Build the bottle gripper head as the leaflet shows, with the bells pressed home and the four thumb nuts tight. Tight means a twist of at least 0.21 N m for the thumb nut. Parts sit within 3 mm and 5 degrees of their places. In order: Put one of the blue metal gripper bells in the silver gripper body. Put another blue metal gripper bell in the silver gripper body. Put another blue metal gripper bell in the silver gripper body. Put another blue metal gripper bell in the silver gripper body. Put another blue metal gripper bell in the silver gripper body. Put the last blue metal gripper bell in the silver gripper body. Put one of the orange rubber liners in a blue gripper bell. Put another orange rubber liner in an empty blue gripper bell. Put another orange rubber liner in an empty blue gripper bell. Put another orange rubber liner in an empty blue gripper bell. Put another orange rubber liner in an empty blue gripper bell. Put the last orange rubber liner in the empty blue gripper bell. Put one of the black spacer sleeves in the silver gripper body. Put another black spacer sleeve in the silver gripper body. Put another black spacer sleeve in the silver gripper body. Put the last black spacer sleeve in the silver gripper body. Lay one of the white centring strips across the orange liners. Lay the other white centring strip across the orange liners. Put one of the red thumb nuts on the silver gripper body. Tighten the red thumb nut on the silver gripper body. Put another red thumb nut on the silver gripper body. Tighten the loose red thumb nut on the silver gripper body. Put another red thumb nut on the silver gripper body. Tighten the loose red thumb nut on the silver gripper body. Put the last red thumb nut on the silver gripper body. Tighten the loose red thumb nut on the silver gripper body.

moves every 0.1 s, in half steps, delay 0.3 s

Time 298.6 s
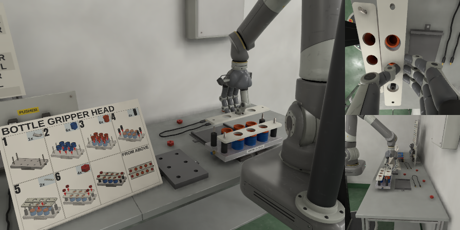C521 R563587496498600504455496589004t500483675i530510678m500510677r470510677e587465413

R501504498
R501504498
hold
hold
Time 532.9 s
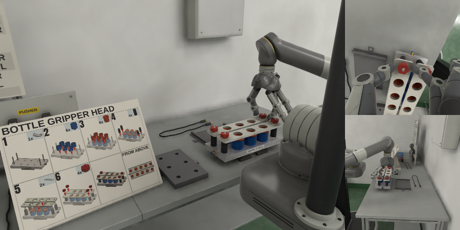C521 R594593505500600500561500421040t500468676i530622659m500532678r470620661e671559453

R500482500m500498500r500502498
R500476500
R503470500
R506462499e498478499
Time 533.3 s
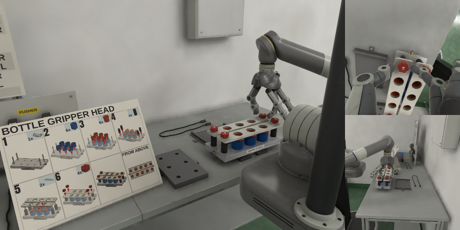C521 R594590505500600500561500421040t500468676i530624657m500531678r470625657e670557453

R507454501
R510448503t500495500m500504500
R516444502t500487500m500513500
R523444500t500479500m500520500
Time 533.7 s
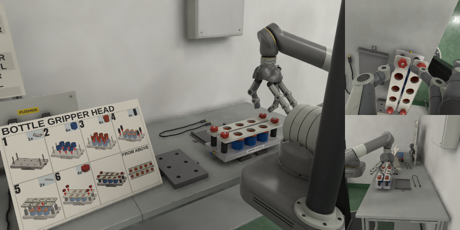C521 R595582505500600500561500421039t500468676i530624657m500530678r470625657e670551453

R526446502t500474500m500525500
R528448504t500472500m500527500
R523456503t500472500m500527500e498450470
R519464502t500471499m500527499
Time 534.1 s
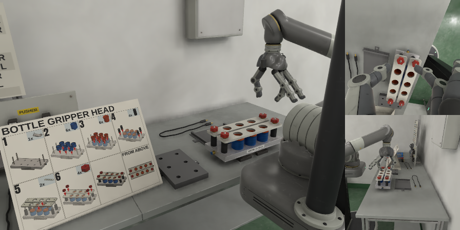C521 R600570505500600500561500421076t500450676i530624657m500549678r470625657e670541448

R513474500t500477501m500522500
R509484502t500485500m500515499
hold
Rt500495499m500502500
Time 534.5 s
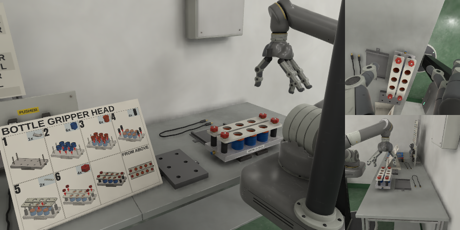C521 R604561506500600500561500421150t500414677i530624657m500587678r470625657e670532443

hold
R500500500
hold
hold
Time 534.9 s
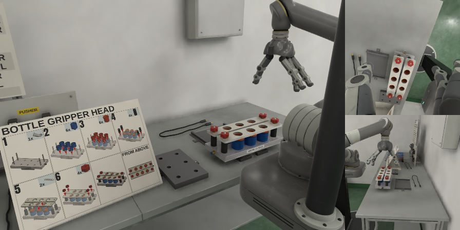C521 R605561506500600500561500421152t500408676i530624657m500591678r470625657e670531443

hold
hold
hold
hold
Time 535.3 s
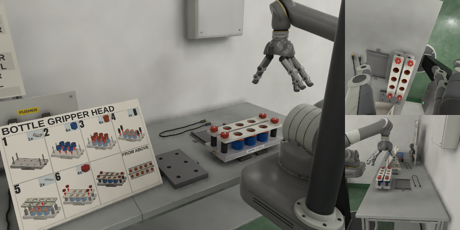C521 R605561506500600500561500421152t500407676i530624657m500591678r470625657e670531443

hold
hold
hold
hold
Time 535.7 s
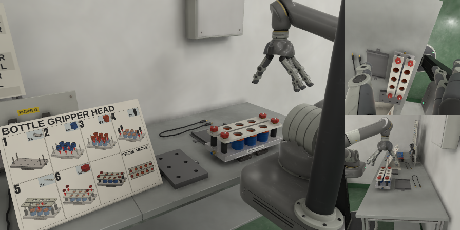C521 R605561506500600500561500421152t500407676i530624657m500591678r470625657e670531443

done
